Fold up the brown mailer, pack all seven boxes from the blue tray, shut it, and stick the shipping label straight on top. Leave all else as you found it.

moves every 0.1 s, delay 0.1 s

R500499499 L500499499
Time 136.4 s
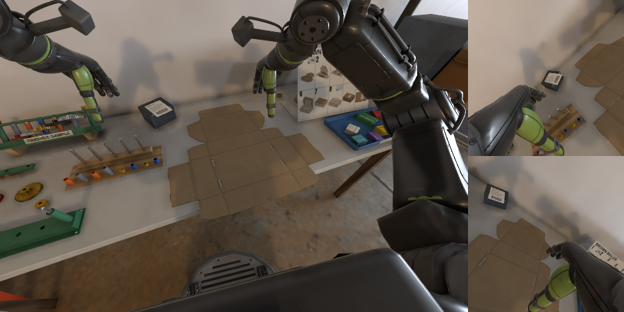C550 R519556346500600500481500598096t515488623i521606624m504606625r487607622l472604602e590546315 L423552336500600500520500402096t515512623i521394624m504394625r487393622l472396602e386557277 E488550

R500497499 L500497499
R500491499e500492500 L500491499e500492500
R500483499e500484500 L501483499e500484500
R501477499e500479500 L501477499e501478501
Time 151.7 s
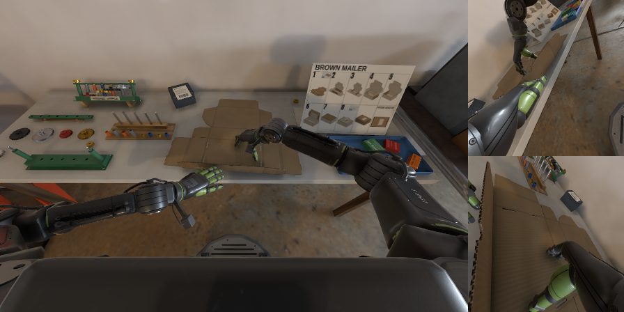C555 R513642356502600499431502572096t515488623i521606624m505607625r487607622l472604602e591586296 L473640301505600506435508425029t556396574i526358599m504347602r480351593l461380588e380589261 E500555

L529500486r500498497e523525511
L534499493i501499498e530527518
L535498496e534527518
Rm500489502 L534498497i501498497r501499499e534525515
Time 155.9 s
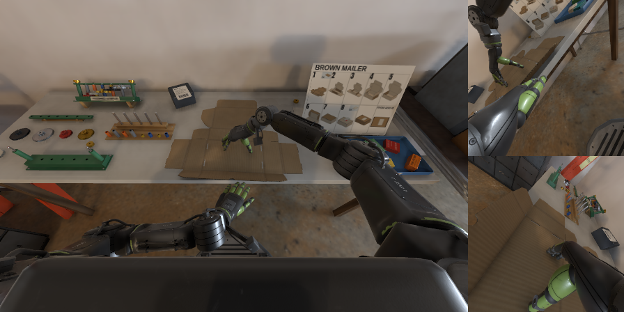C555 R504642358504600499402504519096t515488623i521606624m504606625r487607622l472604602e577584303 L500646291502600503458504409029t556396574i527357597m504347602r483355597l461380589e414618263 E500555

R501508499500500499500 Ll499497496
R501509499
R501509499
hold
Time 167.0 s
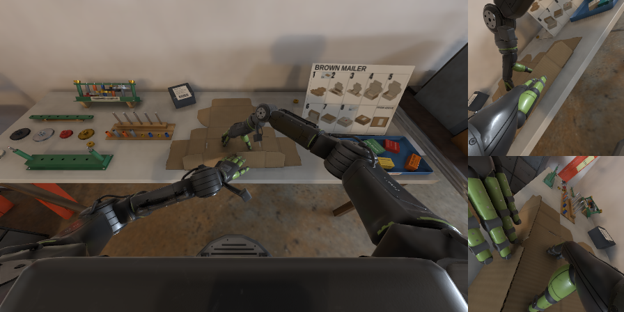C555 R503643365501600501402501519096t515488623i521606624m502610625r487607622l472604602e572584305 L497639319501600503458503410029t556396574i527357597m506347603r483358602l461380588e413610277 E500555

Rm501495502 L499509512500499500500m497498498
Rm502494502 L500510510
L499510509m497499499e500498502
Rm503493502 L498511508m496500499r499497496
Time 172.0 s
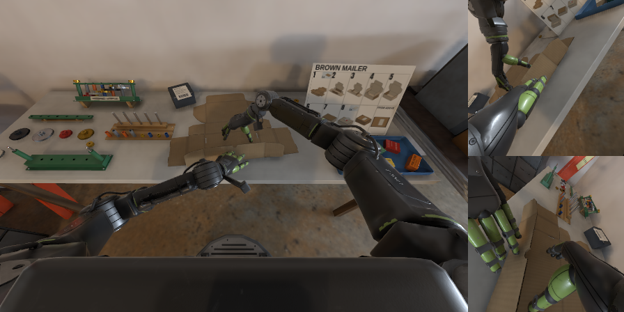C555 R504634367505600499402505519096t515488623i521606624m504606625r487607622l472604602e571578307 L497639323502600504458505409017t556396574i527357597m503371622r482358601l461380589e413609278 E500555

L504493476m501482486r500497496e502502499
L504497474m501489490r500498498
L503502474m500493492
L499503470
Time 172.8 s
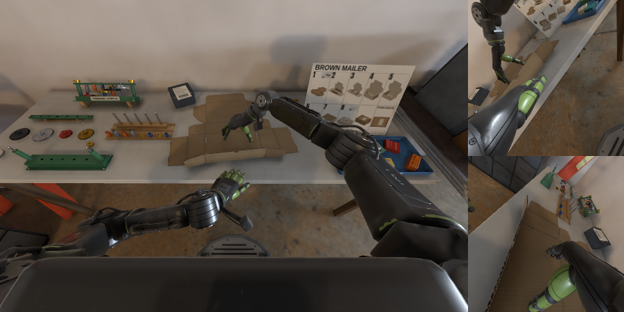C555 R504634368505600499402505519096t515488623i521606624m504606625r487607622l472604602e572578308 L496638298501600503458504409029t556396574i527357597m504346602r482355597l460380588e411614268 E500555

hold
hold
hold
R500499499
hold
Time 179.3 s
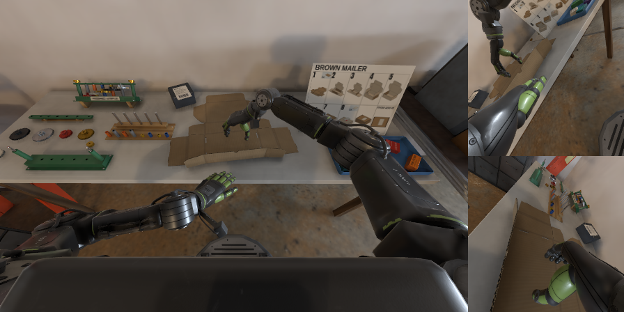C555 R503627368503600500407503536063t515509624i521587625m504587625r488588622l472592608e577575307 L481637298501600503446503416029t556396574i527357597m504346602r482355597l460380588e389599263 E500555

R498483498501513501500t501516499i500494500m500499500r500496500l500495501 L464496502500510499500
R497484497501513501500t500504500i500497500m500498500l500498500 L464496502500510500500
R495486495501513502500t501511499i500491500m500493500r500498500 L464496502499509499500
R494489493501513502500t500493500i500499500m500497500 L465496503499508498500
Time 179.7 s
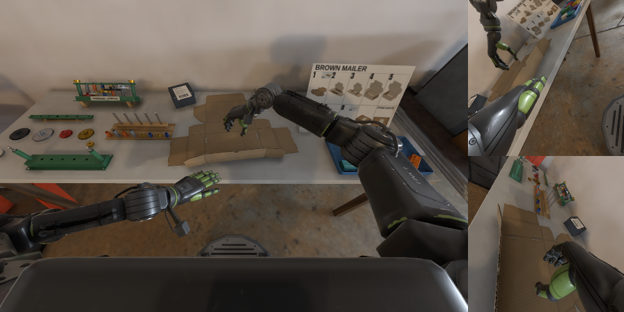C555 R501620367501600500416501554047t515519624i521581625m504583625r488582622l473584609e580573307 L464636299502600503434503425029t556396574i527357597m504346602r482355597l460380588e373578255 E500555

R493492490501513501500i500501500 L467495505498507496500
R492494489501513501500i500503500 L468495507496505493500
R492496488501513501500 L471495509494501491500
R491497487501513501500 L475495510493499490500
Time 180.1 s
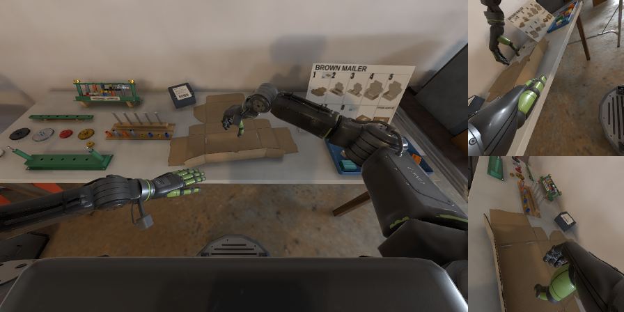C555 R498617363499600502428498569052t515514624i521580625m504581625r488582622l473583609e581573307 L450634301510599498427506431029t556396574i527357597m504346602r482355597l460380588e367561247 E500555

R490497486501513501500e496501501 L480495511493498489500
R490498486502513501500 L484495511493497489500
R490498486502513501500 L487495510493496489500
R490499485501513501500 L489494510493495489500
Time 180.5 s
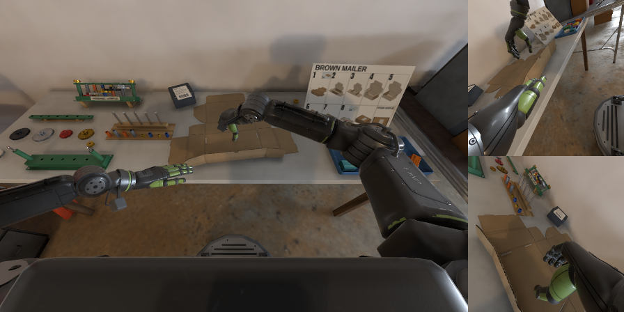C555 R493617358498600504443495582052t515514624i521581625m504581625r488582622l473583609e579575307 L442632306526596488431510428029t556396574i527357597m504346602r482355597l460380588e366557245 E500555

R490498486501513501500 L489494510493495489500
R490499486501513501500 L490494511493496490500
R490499486502513501500 L491494511493496490500
R490499486502513501500 L491494511493495489500
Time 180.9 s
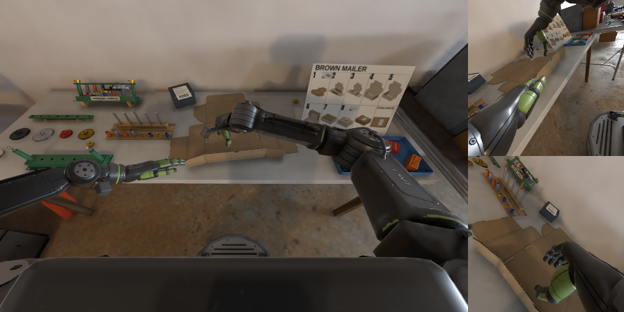C555 R489617353498600506458494591052t515513624i521581625m504581625r488582622l473583609e575577307 L438630311540590482438512423029t556396574i527357597m504346602r482355597l460380588e366557245 E500555

R490501485501513501500 L490494511493495489500
R491504485501513500500 L489494511493496490500
R491511487501512500500e481508500 L489493512493496490500
R492519488501510500500 L490493512493495489500
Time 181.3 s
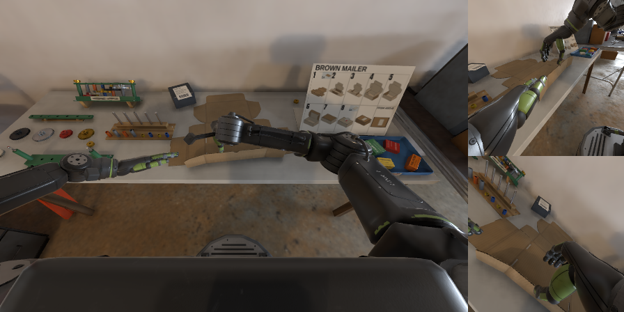C555 R484618346498600509480491597052t515513624i521581625m504581625r488582622l473583609e566582307 L433627316557578475446513417029t556396574i527357597m504346602r482355597l460380588e367561248 E500555

R494528492501507500500 L489493512493495490500
R497533496 L489492512493496490500
R499534499500501500500 L490492511493496490500
R500530501e497511494 L491493510494496491500
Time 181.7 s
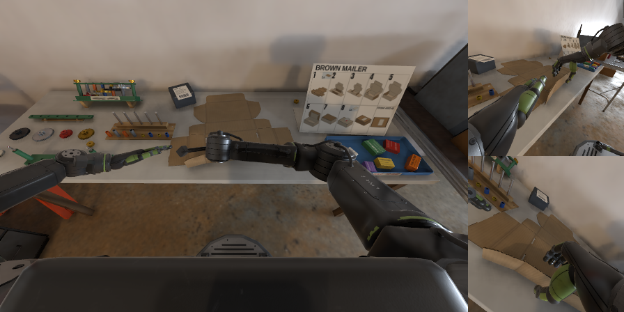C555 R482631344499599510488490599052t515513624i521581625m504581625r488582622l473583609e562589304 L429624322570565472454512412029t556396574i527357597m504346602r482355597l460380588e368564250 E500555

R501524501e498507496 L492494508496497494500
R501516501 L495495506497498496500
R501509499 L498497503498499497500
hold
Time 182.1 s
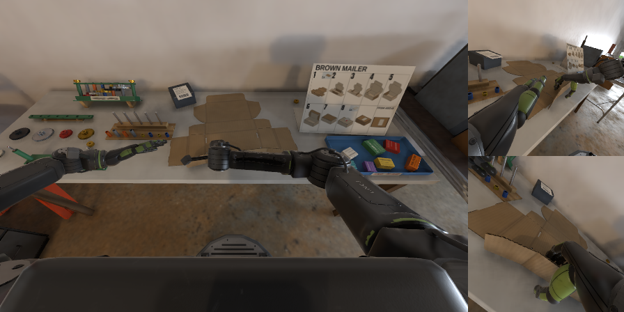C555 R482641344499600510488490599052t515513624i521581625m504581625r488582622l473583609e562592302 L426622325577557471458510410029t556396574i527357597m504346602r482355597l460380588e369566252 E500555

hold
hold
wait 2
R501497499
hold
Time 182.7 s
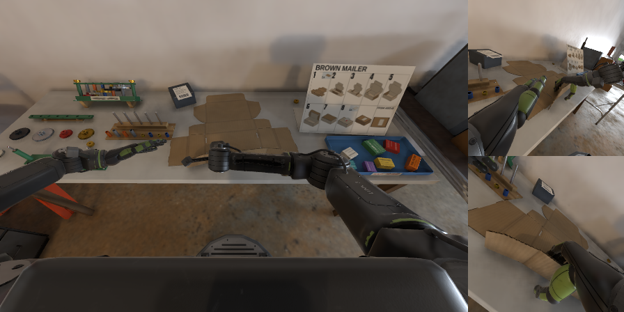C555 R482641344499599510488490599052t515513624i521581625m504581625r488582622l473583609e562592302 L426622325578556471458510410029t556396574i527357597m504346602r482355597l460380588e369566252 E500555

hold
hold
Li498505506m500508508r502509509l503504505
Li497504505m499511511r503510510l505507508
Li497504505m499511511r503511510l505507507
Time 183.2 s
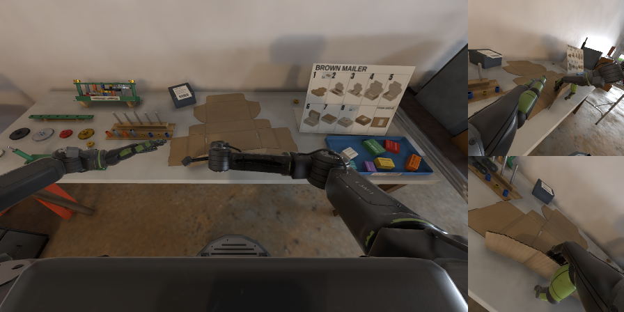C555 R482641344499599510488490599052t515513624i521581625m504581625r488582622l473583609e562591303 L426622325578556471458510410026t556396574i526359600m504351607r483360603l462383592e369566252 E500555

Li498504504m500512510r502512509l504506505
Li499506505m500513509r502512508l502505504
Li499506506r501512508l501506504
Li499504504m500508504r501513507l501506504
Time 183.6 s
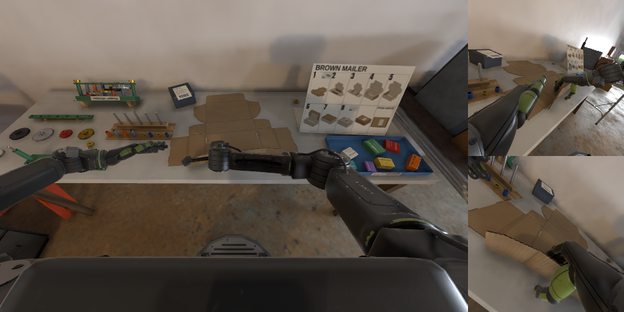C555 R482641344499599510488490599052t515513624i521581625m504581625r488582622l473583609e562591303 L426622325578556471458510410015t556396574i523366606m504367620r486375614l467390599e369566252 E500555

Li499505504m500507503r501512505l501505503
Li500506505m500506503l501503502
Li500506505m500506502r500506501l500502501
Li500505504m500505501r500505501
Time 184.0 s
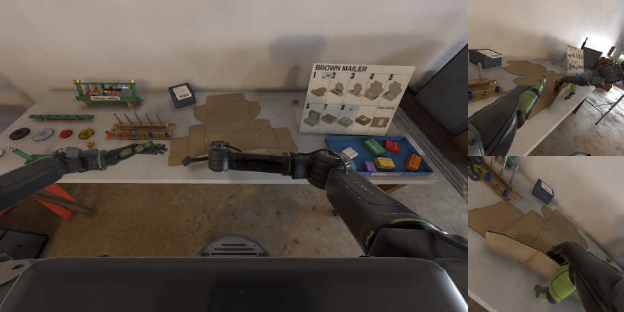C555 R482641344499599510488490599052t515513624i521581625m504581625r488582622l473583609e562591303 L426622325578556471458510410007t556396574i523372612m504376624r487389621l468396602e369566252 E500555

Li499507505
Rt500505501i500495500m500495500r500495500l500495500 Li499508505m500504501l500501501
Li499508505m500505501
Rt500505500i500495500m500495500r500495500l500495500 Li500508504l500500501
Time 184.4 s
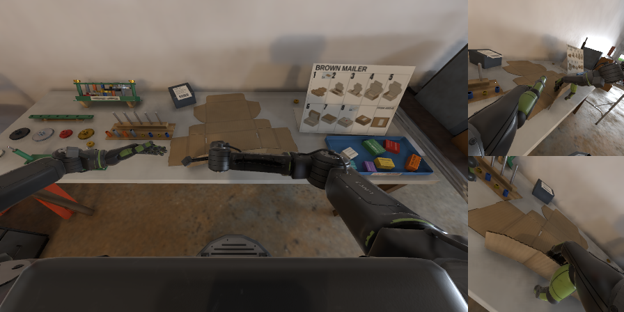C555 R482641344499599510488490599050t515514624i521579626m504580625r488580622l473582609e562591303 L426622325578556471458510410001t556396574i522380617m504381625r487393621l468397603e369566252 E500555

Rt500504500i500495500m500495500r500495500l500495500 Li500508504m500504500l500499499
Rt500504500i500495500m500495500r500495500l500495500 Li500506503m500504500
Rt500504500i500494500m500495500r500494500l500495500 Li500506503m500504500
Rt500504500i500494500m500495500r500495500l500495500 Li500505502m500504500
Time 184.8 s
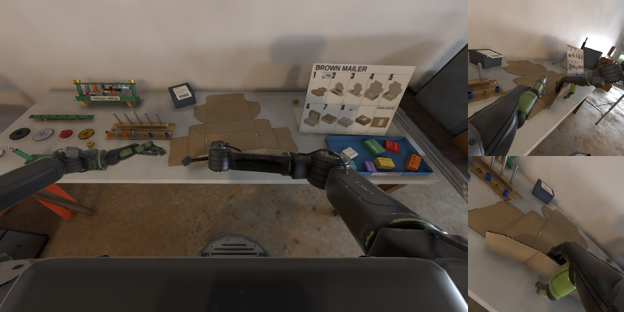C555 R482641344499599510488490599036t515521625i521572626m504572625r488573622l472574609e562591303 L426622325578556471458510410000t556396574i521390623m504388626r487393621l468400604e369566252 E500555

Rt499505500i500494500m500495500r500495500l500495500 Lm500504500
Rt499505500i500494500m500495500r500494500l500495500 Lm500504499
Rt500505500i500494500m500495500r500494500l500495500
Rt500505500i500494500m500495500r500494500l500495500
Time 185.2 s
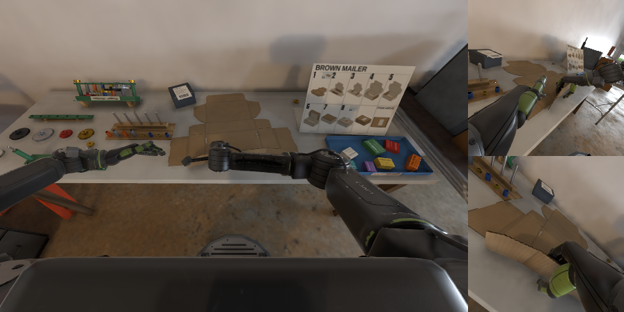C555 R482641344499599510488490599023t515527625i521564626m504566625r488565622l472568609e562591303 L426622325578556471458510410000t556396574i521394624m504393625r487393621l468400605e369566252 E500555

Rt500505500i500494500m500495500r500494500l500495500
Rt500505500i500494500m500495500r500494500l500495500
Rt500505500i500494500m500495500r500494500l500495500
Rt500505500i500494500m500495500r500494500l500495500
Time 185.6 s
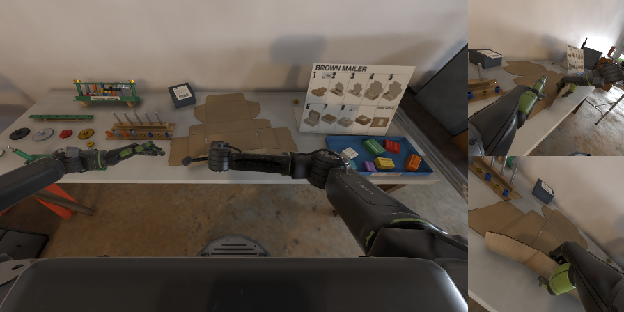C555 R482641344499599510488490599010t515533625i521556626m504559625r488558622l472561609e562591303 L426622325578556471458510410000t556396574i521394624m504394625r487393621l469400605e369566252 E500555

Rt500506500i500495500m500495500r500494500l500495500
Rt500506500i500498499m500495500l500495500
Ri500499499m500495500l501496500
Rt501512495i499491496m500498498r500497499l501493500
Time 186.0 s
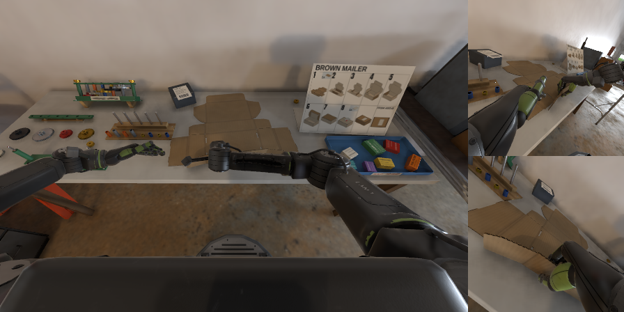C555 R482641344499599510488490599001t515537625i521552626m504554626r487552622l472555609e562591303 L426622325578556471458510410000t556396574i521394624m504394625r487393621l469400605e369566252 E500555

Rt503525489i499486494m501496497r501496498
Rt504534483i498483492m501494496r501495498
Rm500495497
Rt504533483m500496498l500498499
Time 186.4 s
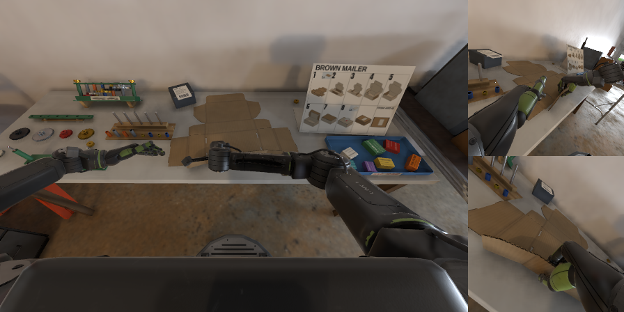C555 R482641344499599510488490599000t516538625i523550626m505551624r488550622l473549609e562591303 L426622325578556471458510410000t556396574i521394624m504394625r487393621l469400605e369566252 E500555

hold
hold
R503498495500501500500 L504498502495498499500
R506498491500502500500 L507497505490496498500
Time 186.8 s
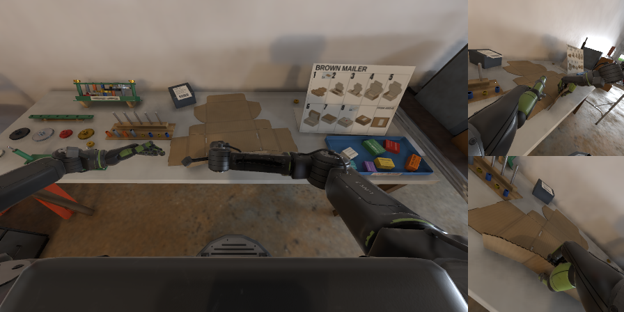C555 R482641344499599510488490599000t516538624i524550626m504551624r488550622l472549609e562592302 L426622325578556470459509409000t556396574i521394624m504394625r487393621l469400605e369567252 E500555

R508499488 L510496508487496498500
R509499486500502501500t503532484i495482491m500497498l501499499 L511495510485496497500e503501512
R509499486 L511495510484495497500
R508499486500502500500 L510494510484495497500
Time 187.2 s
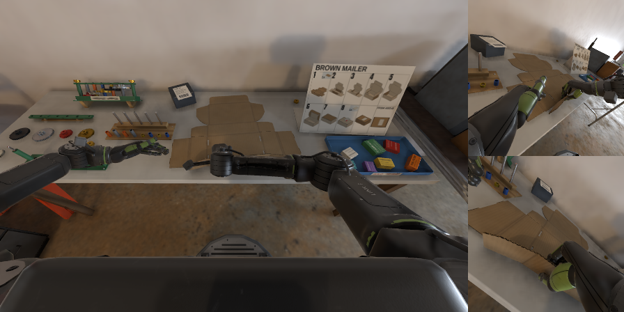C555 R484641340499599510490490599000t516538624i523550626m504551624r488550622l473549609e565593301 L429620328581547466464494407000t556396574i521394624m504393625r487393621l469400605e370567255 E500555

R508499485 L510495511484495497500
R508499485500502500500 L510494512484495497500
R509499486500502500500e505501498 L511494512484495497500
R508500486500502500500e505501498 L510494512484495497500
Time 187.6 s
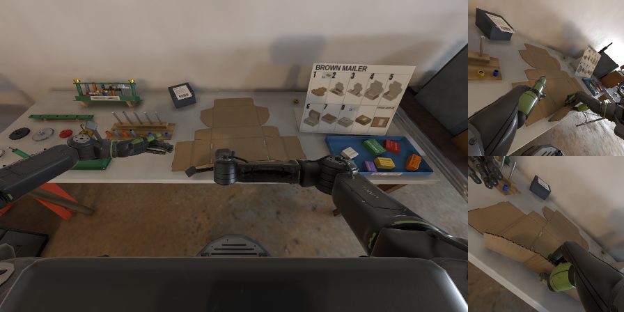C555 R488640333499599510493490599000t516539624i522551626m504551624r488550622l473549609e568595299 L434617334587532462471470409000t556396574i521394624m504393625r487393621l469399604e372569262 E500555

R508499486500502500500m500497499r501495497l501499500e504502497 L510494513484495497500
R508499485500502500500 L510494513484495497500
R508499485500502500500 L511494513484495497500
R508499486500502500500 L511495514484495497500
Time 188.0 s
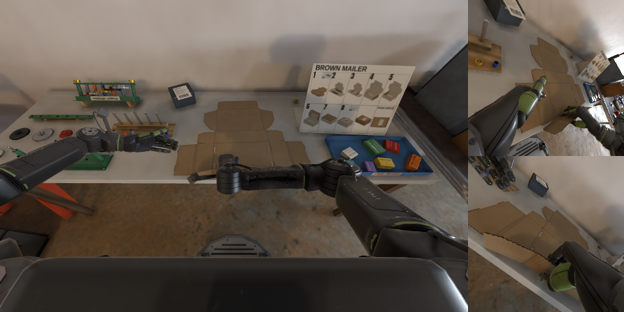C555 R491641327499599511495489599000t516539624i522551626m504551624r488550621l473549609e571596298 L438615340591518462475449417000t556396574i521394624m504393625r487393621l469399604e375570268 E500555

R508500486500502500500r500496498 L510495514484495497500
R508500486500502500500 L510495515484495497500
R508499486500502500500 L510495515485495497500
R508499485 L510495516485495497500
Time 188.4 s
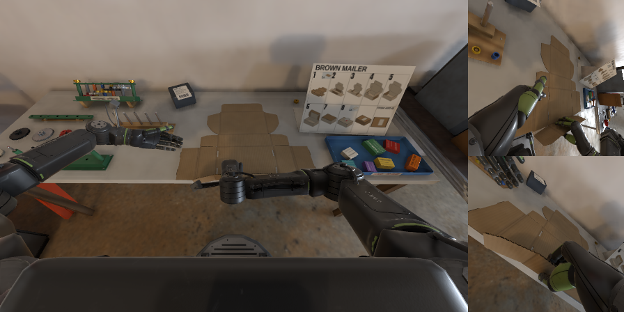C555 R494641322500599511497489599000t516539624i522551626m504552624r487551621l473549609e572598296 L442613346594506465478434429000t556396574i521394624m504393625r487393621l469399604e378571273 E500555

R508499485499502500500 L509495516484495497500e511507515
R508499486e503501498 L509495516484495497500e512509514
R508499487500502500500 L509495516484495497500e513508514
R507499488 L509495517484495496500
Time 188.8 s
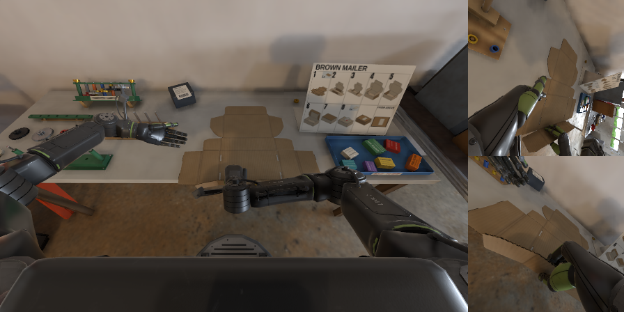C555 R498641315500599510500490599000t516539624i522551626m504552624r487551621l473549609e575599294 L446610355596493474479418447000t556396574i521394624m504393625r487393621l469399604e384574281 E500555

R506499489500502500500 L510496517484495496500
R505499492 L509496517484495497500
R503499495 L508497516485495497500e517505515
L507497516487495497500e517506514
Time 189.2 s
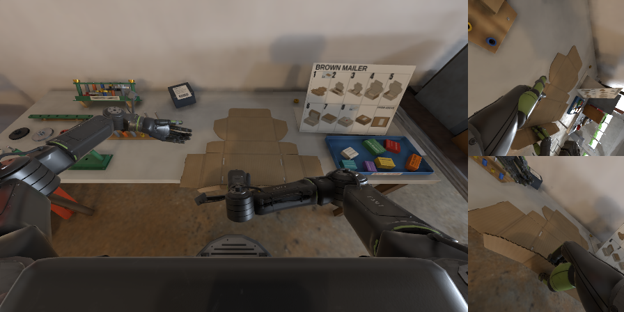C555 R499640311500599510502490599000t516539624i522551626m504552624r487551621l473549609e575600293 L449609362597484483478409465000t556396574i521394624m504393625r487393621l469399604e389575287 E500555

L507498513489496498500e514504512
L505498509492498499500e511503509
L503498504496499499500
hold
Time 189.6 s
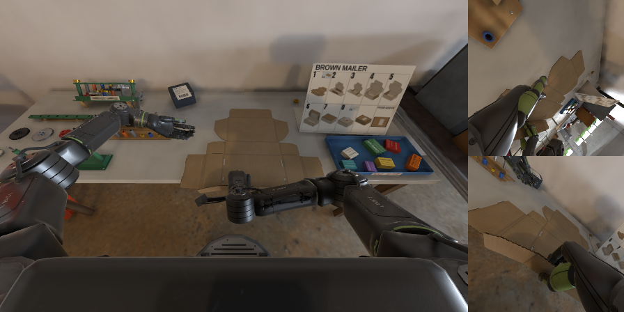C555 R500640311500599510502490599000t516539624i522551626m504552624r487551621l473549609e575600293 L452608368597478492477405480000t556396574i521394624m504393625r487393621l469398604e395577292 E500555

hold
hold
hold
R501501499502500500500
R501502498505500500500i497481491m501498500r501495498l500498499
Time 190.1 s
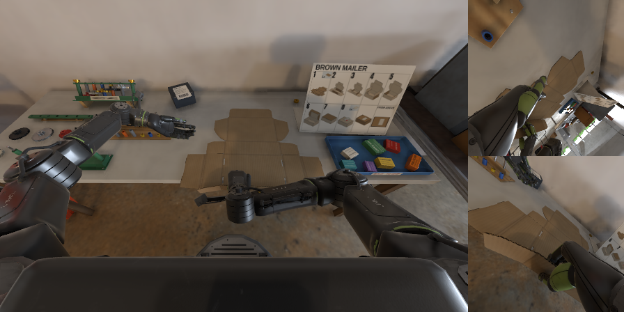C555 R500640311500599511502489599000t516539624i522551626m504552624r487551621l473549609e575600293 L452608369597478492476405480000t556396574i521394624m504393625r487393621l468398604e396577292 E500555

R501503497506500500500
R501505497507500500500
R501506498507501500500
R501506498507501500500
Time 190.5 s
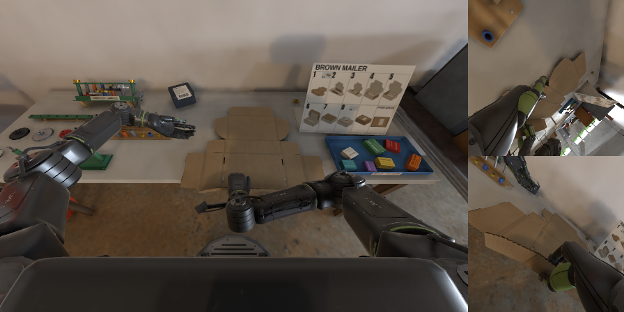C555 R499642311500598520501480598000t515539624i521551626m505552625r487550621l472549609e575601292 L452608369597478492476405480000t556396574i521394624m504393625r487393621l468398604e396577292 E500555

R501506498507501500500
R501506498507500500500
R501505499506500500500e498500499
R501505499505500500500e498500500
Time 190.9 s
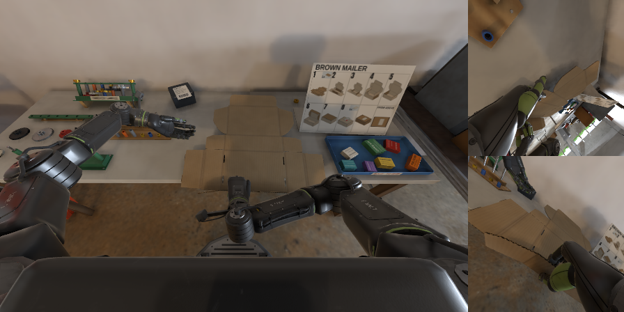C555 R499644311500595531501469595000t515539624i521551626m505552625r487550621l472548609e574603291 L452608369597478492476405480000t556396574i521394624m504393625r487393621l468398604e396577293 E500555

R501504500504501500500
R501503500503501500500
R501502500502500500500 L501498499
R501502500502500500500
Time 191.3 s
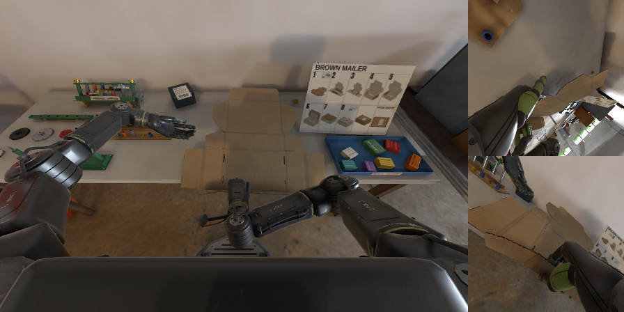C555 R499645311500593536501464593000t515539624i521551626m505552625r487550621l472548609e573604290 L452608369597478492476405480000t556396574i521394624m504393625r487393621l468398604e396577293 E500555

hold
hold
hold
L504506499501500498500
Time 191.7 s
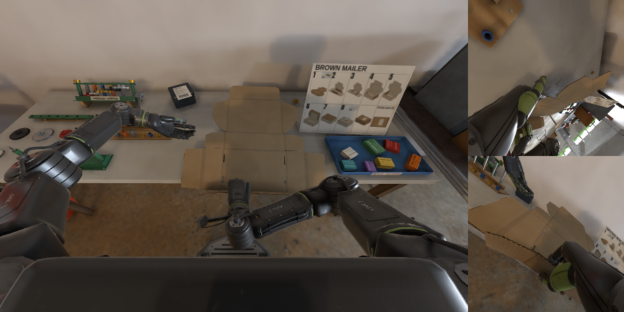C555 R499645311500593537501463593000t515539624i521551626m505552625r487550621l472548609e573604290 L452608369597478492476405480000t556396574i521394624m504393625r487393621l468398604e396577293 E500555

L507513500502500496500
L510518500503500494500e516520502
L512520499503500493500e519522502
L516518499503500494500e521519503
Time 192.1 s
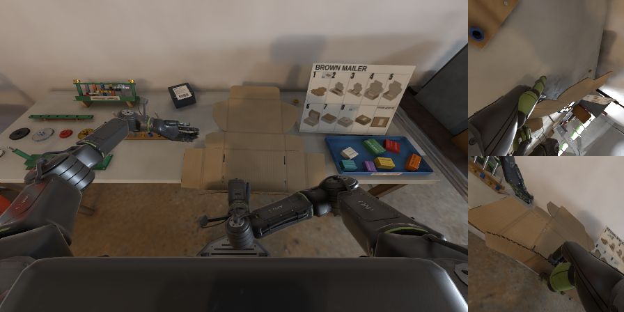C555 R499645311500593537501463593000t515539624i521551626m505552625r487550621l472548609e573604290 L456616369595470491468408477000t556396574i521394624m504393625r487393621l468398604e402584293 E500555

L519514499502501495500e521516504
L522508499501501496500e517511504
L524504500500501498500
L525500500500502499500
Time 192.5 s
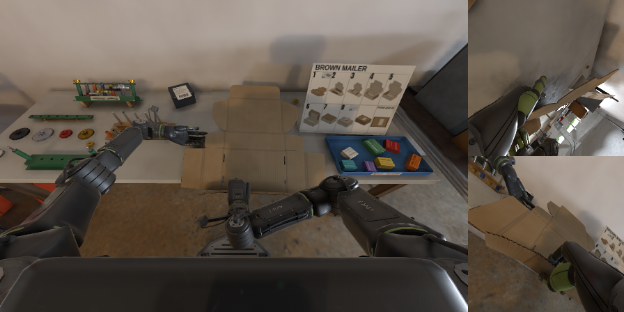C555 R499645311500593537501463593000t515539624i521551626m505552625r487550621l472548609e573604290 L465620369593464489462411476000t556396574i521394624m504393625r487393621l468398604e409590295 E500555

L524502500500502499500
L525501500500502499500
L525499500500502499500
L525497500
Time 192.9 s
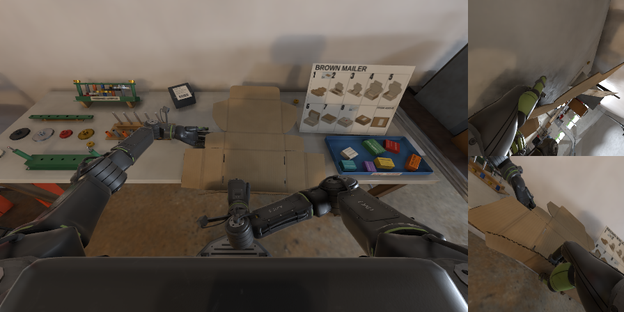C555 R499646311500593537501463593000t515539624i521551626m505552625r487550621l472548609e573604290 L474621369592463486460411477000t556396574i521394624m504393625r487393621l468398604e414591297 E500555

L524496500500502500500
L522495499500502500500
L521495500500502500500
L517496500
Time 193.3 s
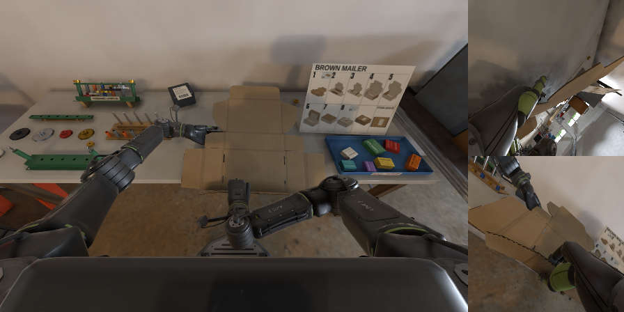C555 R499646311500593537501463593000t515539624i521551626m505552625r487550621l472548609e572604290 L485619369591462483459411478000t556396574i521394624m504393625r487393621l468398604e419592299 E500555

L513496500500501500500
hold
L502499499
L501499499
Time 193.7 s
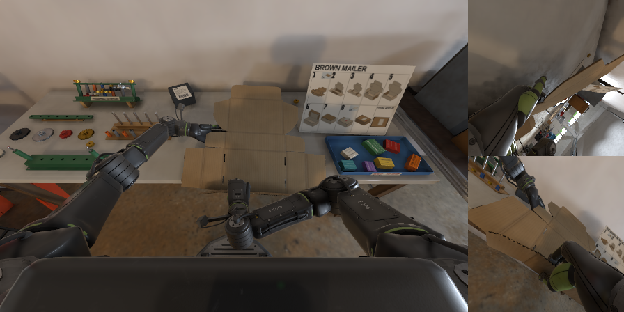C555 R499646311500593537501463593000t515539624i521551626m505552625r487550621l473548608e572604290 L488619369591462482459411479000t556396574i521394624m504393625r487393621l468398604e421591300 E500555

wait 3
R501499500t502517493i499490496m500499499r501498499l501500500
R501497500t500499500i500499500m500499500r500499500l499500500
R501496500t500498500i500502500m500502500r500502500l499502500
R501495500t500497500i500507501m500505500r500504500l500504500
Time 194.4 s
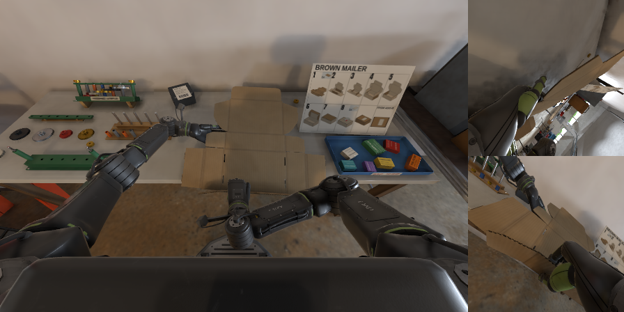C555 R499645311500593537501463593000t515537624i521552626m505552625r488550622l472548609e573604290 L488619369591462482459411479000t556396574i521394624m504393625r487393621l468398604e421591299 E500555

R501494501496501500500t500492500i500512500m500511500r500511500l500511500
R501492502492501500500t500478499i500527498m500516500r500522501l500525501
R500490503490500500500t500468499i500533498m500525501r500533500l500527502
R500489503489500501500t500466500i500532500m500536501r500530501l500532498 Li499500500
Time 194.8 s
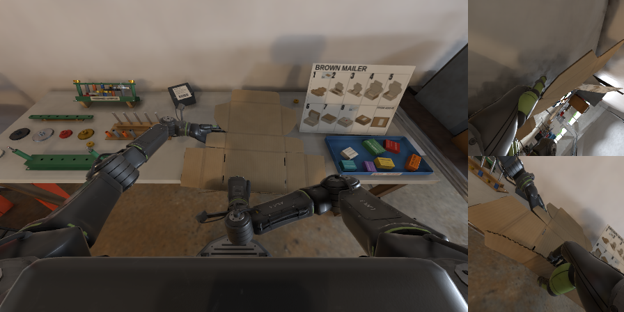C555 R499642311501596529502471596032t515521625i520570626m505566625r487568622l472568610e573602291 L488619369591462482459411479000t556396574i521394624m504393625r487393621l468398604e421591299 E500555

R500490503488501501500t500473499i500527500m500531501r500533499l499526495e503492507
R501490503487501500500t500485498m499522499l501518494 Li499501500
R501490504487500500500i501508498m499511498l501511495 Li500502501
R501490505487500500500i501504499m500505499l500506497 Li500502501
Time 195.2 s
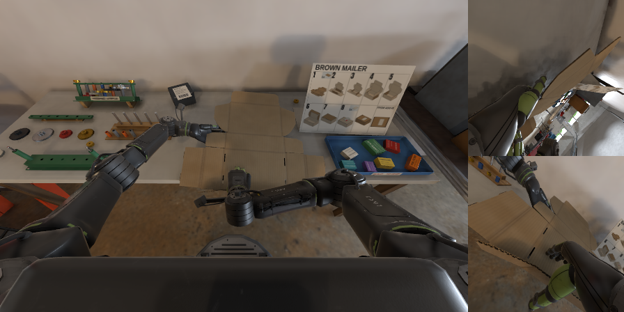C555 R499638312500599511503489599096t515489623i521603625m504603626r487606622l472599605e575599294 L488619369591462482459411479000t556396574i520394624m504393625r487393621l468398604e421591299 E500555

R501491506488501500500l499505497 Li501506502
R500492506490500501500i500501500
R500494505492500501500 Li501504501
R501496504494500500500 Li501496499
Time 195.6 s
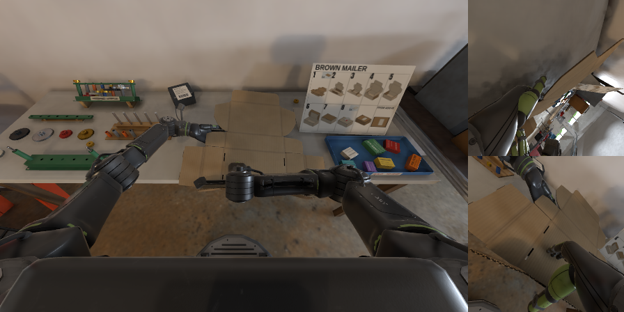C555 R499636314500600495503505600096t515488623i521606624m504606625r487607622l472602603e575598295 L488619369591462482459411479000t556396574i521400626m504393625r487393621l468398604e421591299 E500555

R501497502 Li500491497
R501498500499500500500 Li498492497
Li497493497
Li497494497
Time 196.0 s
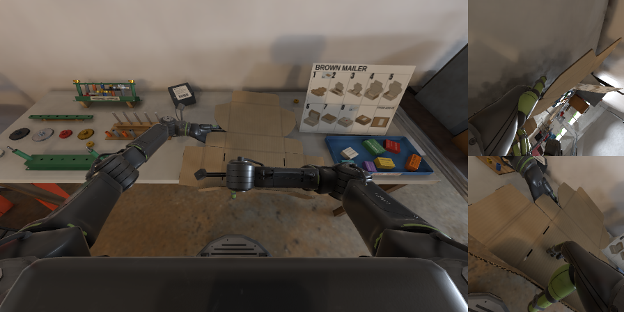C555 R500635315500599489503511599096t515487623i521606624m504606625r487607622l472602604e575597295 L488619369591462482459411479000t556396574i521394624m504393625r487393621l468398604e421591299 E500555

hold
Li501499500m500501501
R500500499 Li502501501m500502501
R500501499 Lm500503502
